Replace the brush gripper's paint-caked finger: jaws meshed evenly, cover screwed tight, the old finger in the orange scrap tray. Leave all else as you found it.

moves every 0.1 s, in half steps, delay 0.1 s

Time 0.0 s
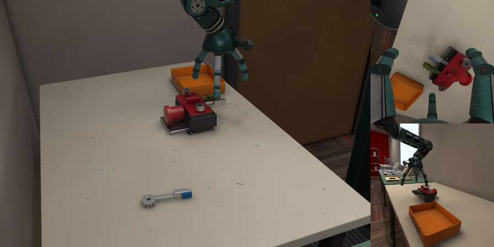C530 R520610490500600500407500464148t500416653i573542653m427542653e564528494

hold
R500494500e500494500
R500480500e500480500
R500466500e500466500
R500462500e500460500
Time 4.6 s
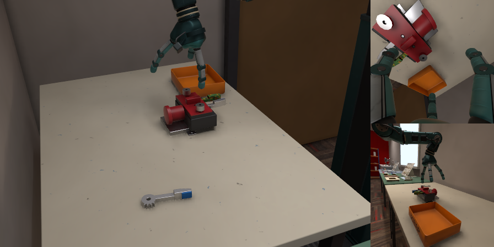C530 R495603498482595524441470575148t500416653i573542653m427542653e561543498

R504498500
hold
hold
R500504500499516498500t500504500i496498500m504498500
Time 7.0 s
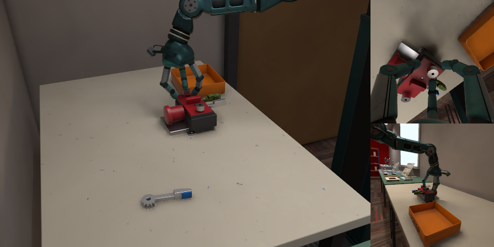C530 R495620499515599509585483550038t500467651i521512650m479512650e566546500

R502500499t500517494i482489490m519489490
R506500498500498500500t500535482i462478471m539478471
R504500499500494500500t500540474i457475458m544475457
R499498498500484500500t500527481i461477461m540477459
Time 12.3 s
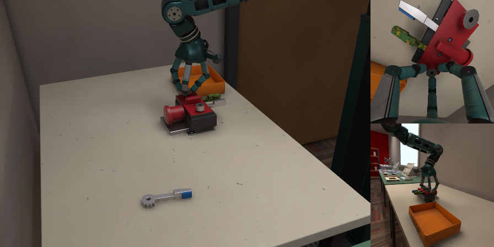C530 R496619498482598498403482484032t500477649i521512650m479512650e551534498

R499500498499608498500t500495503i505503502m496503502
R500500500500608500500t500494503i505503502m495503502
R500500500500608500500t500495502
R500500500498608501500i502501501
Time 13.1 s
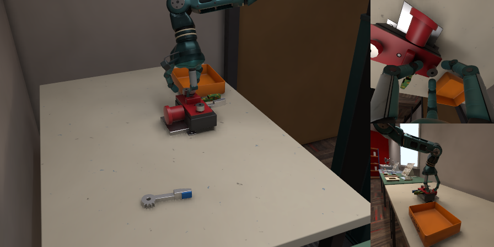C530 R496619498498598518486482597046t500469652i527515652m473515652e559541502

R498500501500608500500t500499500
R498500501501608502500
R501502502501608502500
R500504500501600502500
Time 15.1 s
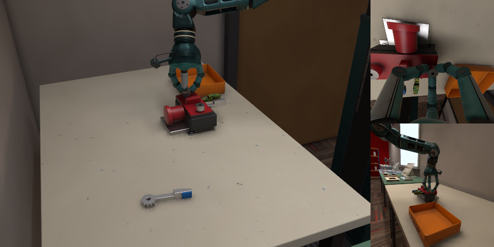C530 R496620498497598517488483598017t500483650i515508651m486508650e559541502

R503496501499392498500
R501496502502392499500
R501496502502392499500t500535475i458476458m541476460
R501496502500392500500
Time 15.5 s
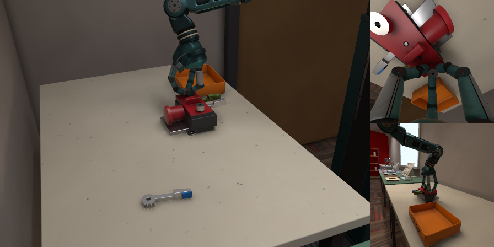C530 R497620499486598511422483560017t500483650i515509651m486508650e552536501

R501496502500392500500
R499496503500392500500
R499496503500392500500
R499496503501392502500
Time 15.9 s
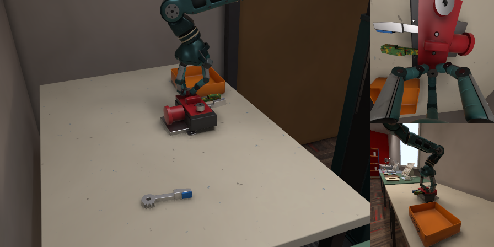C530 R497620499483599497402483487017t500483650i515509651m486508650e549533499

R499496503501392502500
R498496501501392502500
R498496501501392502500
R498496501501392502500
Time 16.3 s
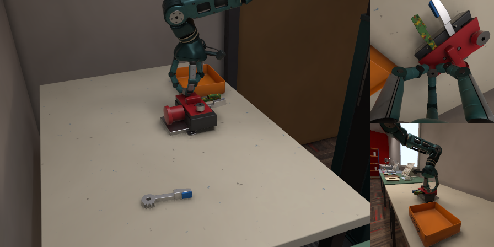C530 R496620499490598485441482421017t500483650i515509651m486508650e554537496

R498498501501390502500t500534476i459476459m540477460
R497498499501392502500
R497496499500392500500
R497498499500392500500
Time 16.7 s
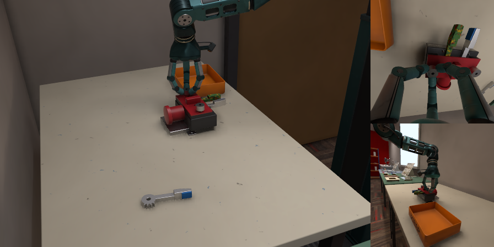C530 R496620499503598483516483403017t500483650i515509651m485508650e560542496

R497498499498392501500
R499496498499392503500
R499498498499400503500
R499498498501436502500
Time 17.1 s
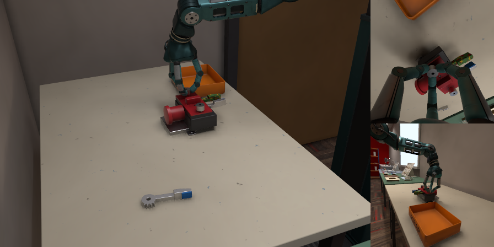C530 R496620499514598490579483441017t500484650i515509651m485508650e566546497

hold
Rt500531478i460477462m539477463
Rt500527483i465479470m534480471
Rt500519490i474485482m525486483
Rt500507497i490494495m509495495
Rt500499500i499500500m501500500
R502498499499506498500i501500500m499500500
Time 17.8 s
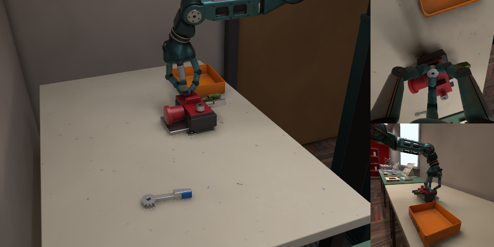C530 R496620499514599492585483450019t500483651i516509651m485509651e567546497

R503498501499518498500t500499499i501500499
R503498501500552500500t500499499i501501499m499501499
R503498501500586500500t500495500i505503500m495503500
R503498501500604500500t500488501i510506500m490506500
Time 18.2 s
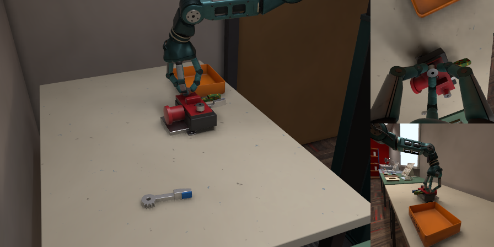C530 R496619499512599488569483429024t500480650i518510651m483510651e565545497

R503498501500608500500t500488502i509505501m491505501
R503500501500608500500t500493501
R502500499499608498500i502501501
R502500499499608498500
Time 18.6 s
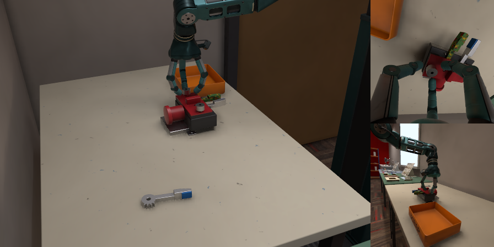C530 R497619499499598482498482402046t500468652i527515652m474515652e559541496

R500500500502608499500
R502500499502608499500
R501498497499608498500t500500501
R502498499497608499500
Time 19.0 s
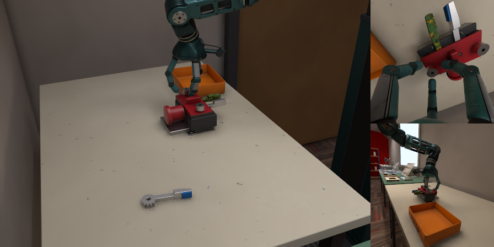C530 R497619499487598489429483432046t500468652i527516652m473515652e553536496

R500498500500608500500
R500500500500608500500
R499500498500608500500
R499500498500608500500
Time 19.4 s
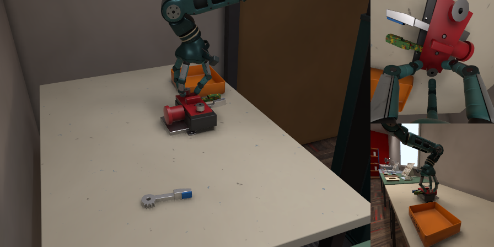C530 R497619498482598501402482503046t500468653i527516652m473515652e551534499

R499500498498608501500
R500500500498608501500
R500500500500608500500
R498500501500608500500
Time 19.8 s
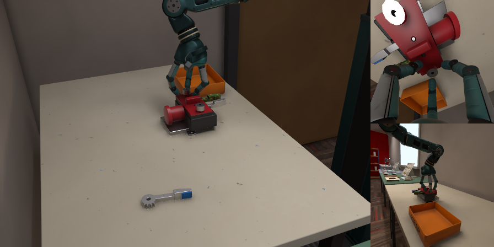C530 R496619498488598513434482573046t500468653i527516652m473515652e554538501

R497500499498608501500
R498500501498608501500
R498500501500608500500
R498500501500608500500
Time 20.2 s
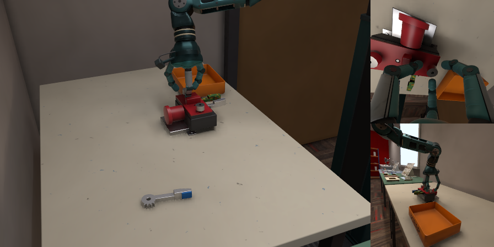C530 R496619499501598517505482598046t500468653i527516652m473515652e561542502

R500500500501608502500
R501502502501608502500
R500504500501600502500
R499502498500562500500
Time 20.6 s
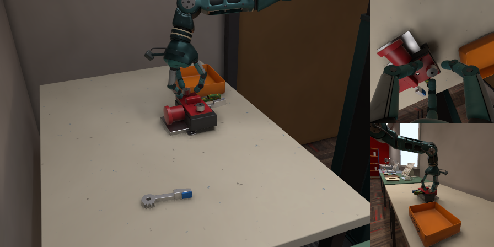C530 R496619499513598511574482565046t500469653i527516652m473515652e567546500

R499502498500524500500
hold
hold
R503502501500498500500t500503500i498499500m501499501
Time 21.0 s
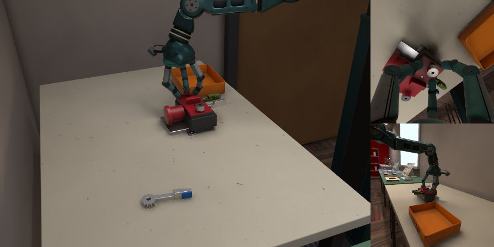C530 R496619498515599509585483550045t500469653i527516652m473515652e567546500

Rt500509500i493496500m506496501
R503502501500494500500t500512500i490494500m510494500
R500500500500482500500t500505500i495497500m505497500
R500500500500448500500t500512495i484491493m516491493
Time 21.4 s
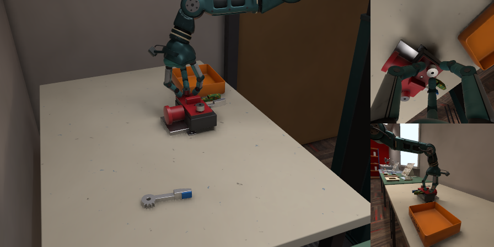C530 R496620499514599509583483553029t500479653i520512653m480512653e567546500

R502500499502414499500t500526485i468482477m532482477
R504500499500396500500t500539472i457475457m544475457
R504498499499392498500t500541468i456475452m544475453
R502496499499390498500t500540469m543475454
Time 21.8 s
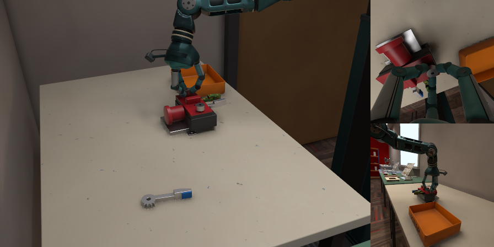C530 R496620499506598516537483591018t500483650i515509650m486508650e563544502

R502496499500392500500t500539470
R503496501500392500500
R503496501500392500500
R503496501502392499500
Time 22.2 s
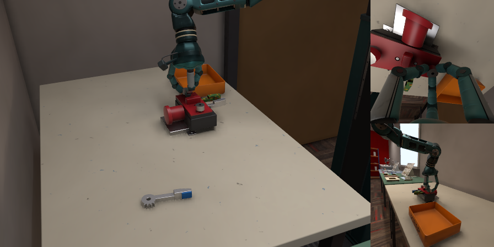C530 R497620499492598516460483590017t500483650i515509650m486508650e556539502

R503496501502392499500
R501496502502392499500
R501496502500392500500
R501496502500392500500
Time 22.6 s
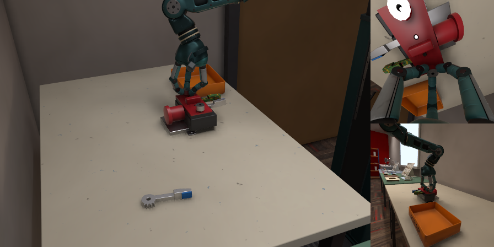C530 R497620499483598506408482534017t500483650i515509650m486508650e551535500

R501496502502392499500
R501496502502392499500
R501496502501392502500
R499496503501392502500
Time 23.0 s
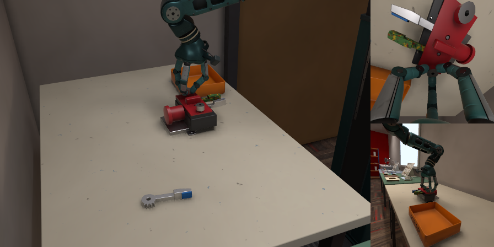C530 R496620499485599492411483458017t500483650i515509650m486508650e552535497

R498498501501392502500
R498498501501392502500
R498496501501392502500
R498498501500392500500
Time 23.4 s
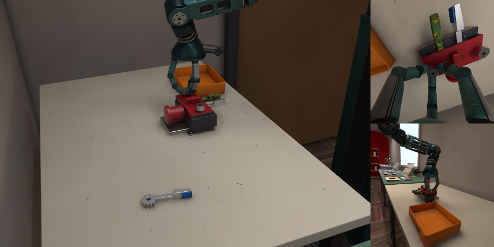C530 R496620499495598483468482407017t500484650i515509650m486508650e557540496

R500498500500392500500
R499498498499392503500
R499498498499392503500
R499498498498392501500
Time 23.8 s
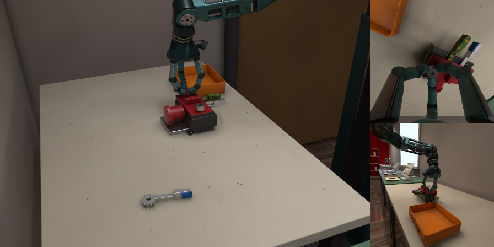C530 R496620499508598485544483412017t500484650i515509650m486508650e564544496

R499498498500400500500
R500498500501436502500t500538472i456475452m543476454
R500498500498476501500
hold
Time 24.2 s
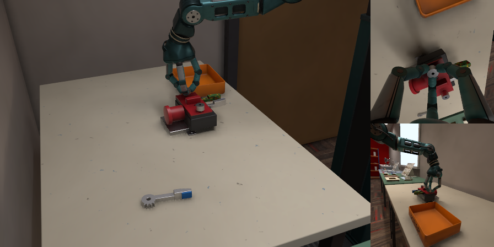C530 R496620499515599492585483450017t500484650i515509650m485508650e567546497

hold
hold
hold
Rt500521488i473484480m527485481
R503498501500502500500t500501500i499500500m501500500
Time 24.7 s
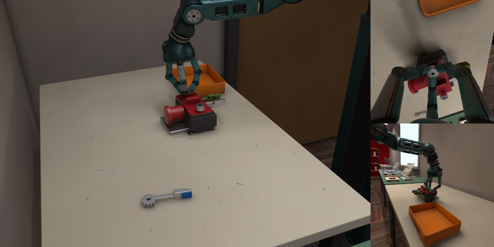C530 R496620499515599491585483450018t500484650i515509650m485508650e567546497

R503496501500506500500t500499500i501500500m499500500
R502496499500516500500t500499500
R503498501499552498500t500499499i501501499m500500499
R503498501499588498500t500499499i501501499m499500499
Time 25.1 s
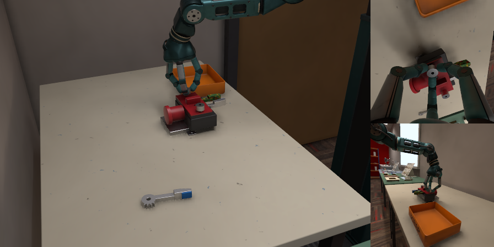C530 R496619499513598489575483436024t500480651i517510651m483510651e566546497

R503498501500604500500t500491500i508505500m492505500
R503498501500608500500t500488501i509505502m490506501
R502500499500608500500t500491502m491505502
R500500500502608499500m496502501
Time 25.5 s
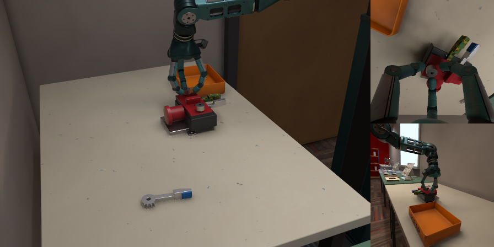C530 R497619499501598482508482402043t500470652i525514652m474515652e561543496

R502500499502608499500
R502500499500608500500i501501500
R502500499499608498500
R502498499499608498500
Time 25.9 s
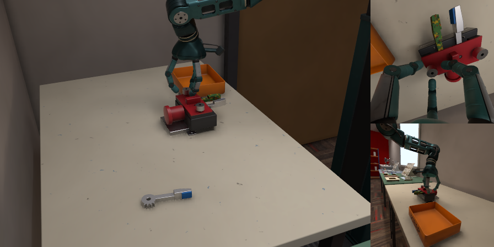C530 R497619499488598487435482426045t500469652i526515652m473515652e554538496

R499498498500608500500
R499500498500608500500
R500500500500608500500
R502500499500608500500
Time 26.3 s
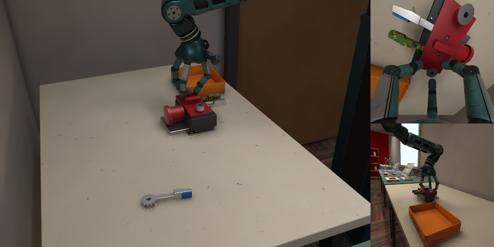C530 R496619498482598500402482494046t500469652i527515652m473515652e551534498

R502498499498608501500
R499498498498608501500
R497500499498606501500
R498500501500608500500
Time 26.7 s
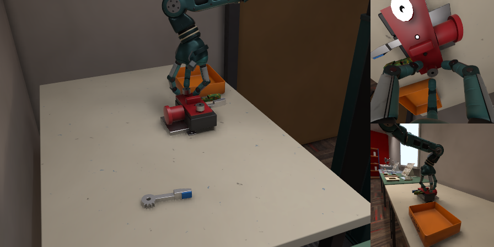C530 R496619498487598512427482566046t500469652i527515652m473515652e553537501

R500502500499608498500
R497500499498608501500
R498500501498608501500
R498500501500608500500
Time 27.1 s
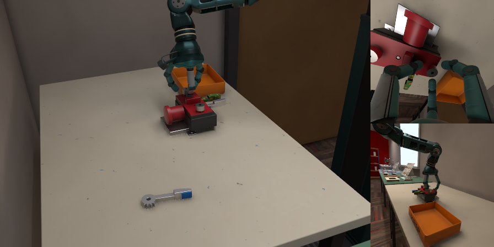C530 R496619498500598517496483598046t500469652i527515652m473515652e559541502

R498500501500608500500
R500500500501608502500
R501502502501608502500
R500504500500600500500
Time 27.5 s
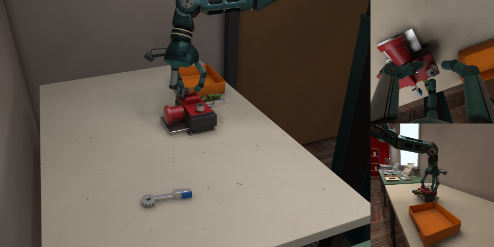C530 R496619499512598513567482572046t500469652i527515652m473515652e566545501

R497502499500564500500
hold
hold
hold
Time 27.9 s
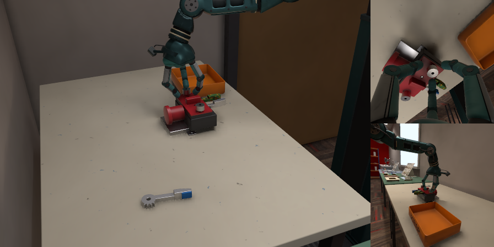C530 R496619499515598509585483550045t500469652i527515652m473515652e567546500

R502500499t500503500i498499500m501499500
R502500499500498500500t500508500i493496500m506496500
R502500499500494500500t500512500i490494500m509495500
R500500500500484500500t500510500i490494500m510494500
R502500499500448500500t500505500i496498500m504498500
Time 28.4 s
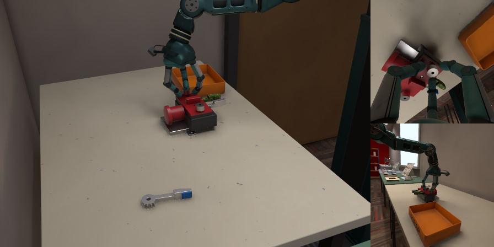C530 R496619498515598509583483553030t500478653i520512652m479512652e567546500

R502498499500412500500t500501500i497498500m504498500
R504500499500394500500t500513493i485491491m514492492
R502500499500390500500t500526485i471483479m528484480
R503500501500390500500t500530482i466480473m532482475
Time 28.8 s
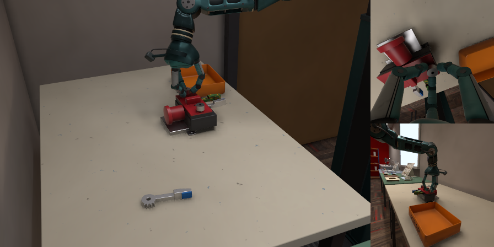C530 R496619498506598517536482592020t500482652i516509652m485509651e563544501

R503498501499392498500t500528483
R503496501499390498500t500529482i465480471m532481473
R503496501500390500500
R503496501500390500500m532482474
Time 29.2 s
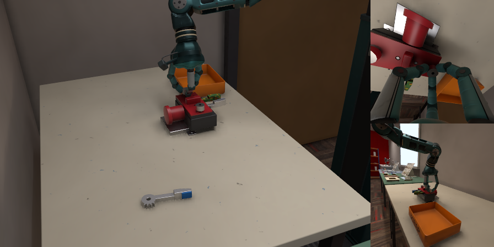C530 R497620499492598516458483589018t500483651i515509651m486508650e556539502

R501496502500392500500
R501496502502392499500
R501496502502390499500
R501496502500390500500
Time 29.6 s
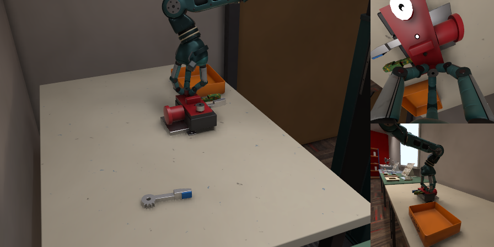C530 R497620499483598506407482532018t500483651i515509651m486508650e551535500

R501496502500392500500t500528483i466480472m531482475
R500496500501392502500
R500496500501390502500
R498496501501390502500
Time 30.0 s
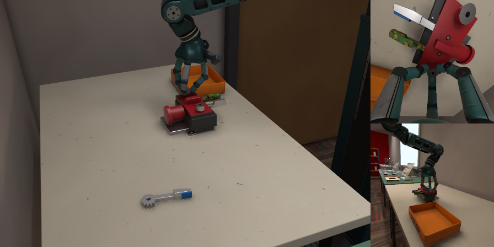C530 R497620499484598491412482456018t500483651i515509651m485508650e552536497

R498496501503390501500
R500496500501392502500t500527484i467481473m531482476
R499496498501390502500
R499496498501392502500
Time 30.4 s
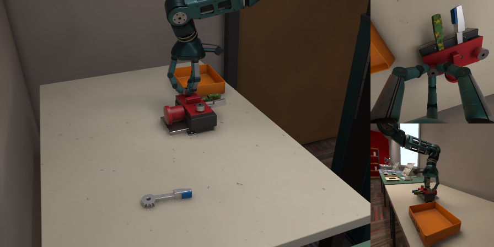C530 R496619499495598483470482406018t500483651i515509651m485509651e558540496

R499494498498394501500
R499492498498396501500
R499494498499396503500t500526484i467481474m530483476
R501498497499394503500
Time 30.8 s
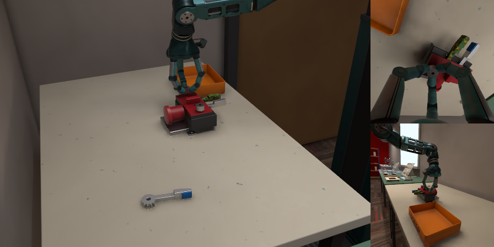C530 R496618499510598486553482417018t500483651i515509651m485508651e564544496

R501498497498402501500
R499500498500438500500
Rt500527484i466481473m531483476
Rt500525485i468482475m529484478
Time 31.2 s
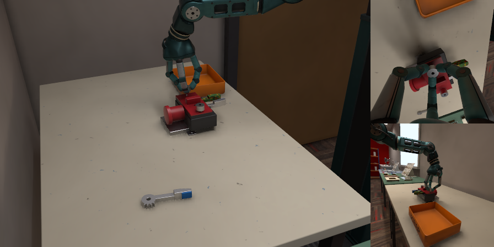C530 R496618499516598492585482450018t500483651i515509651m485508650e567546497

R502500499t500519490i474486483m523488486
R502500499498500501500i475486483m522488486
Rm522488486
hold
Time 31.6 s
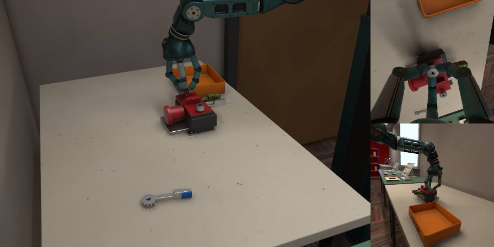C530 R496618499515598491585483450018t500483651i515509651m485509651e568546497

hold
R500496500
R501492497
R503482492501498502500t500519490i476487484m522488486
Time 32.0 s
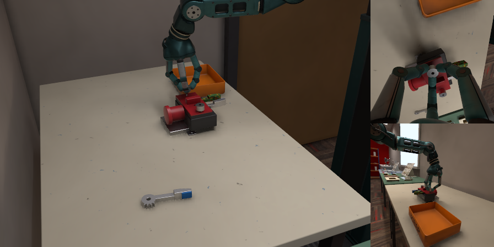C530 R496617499515598491585482450018t500483651i515509651m485509651e568547497

R507476485501494502500
R514474465501490502500
R523480442501486504500t500518490i476487484m521489486
R531488418504482505500
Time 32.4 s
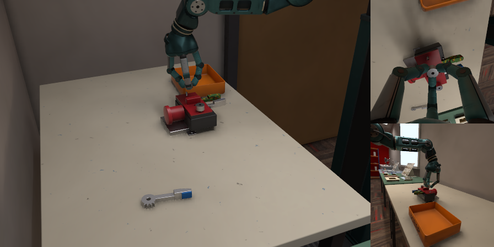C530 R499612492513599493589485456018t500483651i515509651m485509651e573549495

R538496402504480505500
R539502395502478506500t500519490i475486483m522488486
R542504396500478506500i474486482m523488485
R542504396500478506500
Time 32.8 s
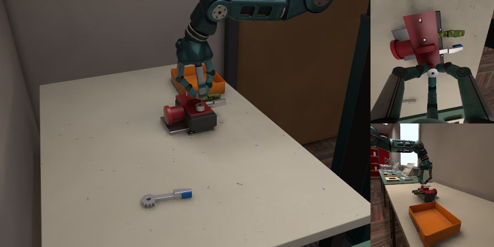C530 R508612470509600497595490470018t500483651i515509651m485509650e581552489

R541506399500480506500
R533516413500480506500
R527534430500478506500
R519554454500478506500
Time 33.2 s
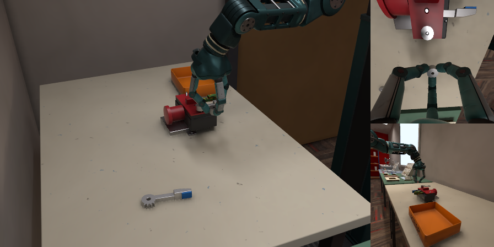C530 R515616452505600500599495485018t500483651i515509651m485509650e585552484

R512570474500480506500t500521488i473485481m524487484
R505574492500482504500t500524486i470483477m528485480
R501566497498484505500t500526484i467482474m530484477
R499550503t500527483i466481472m532483476
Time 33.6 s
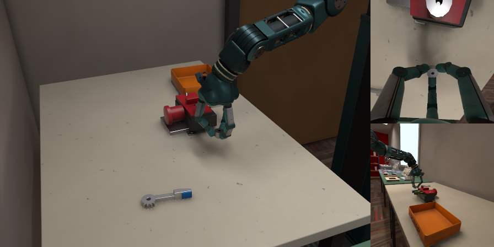C530 R516631448501600500600499499018t500483651i515509651m485509650e585552483

R500536500499496503500i466481472m532483476
R500520500i465481472m532483475
R500508500t500525485i467482475m530484478
R498502501t500520489i473486482m524488485
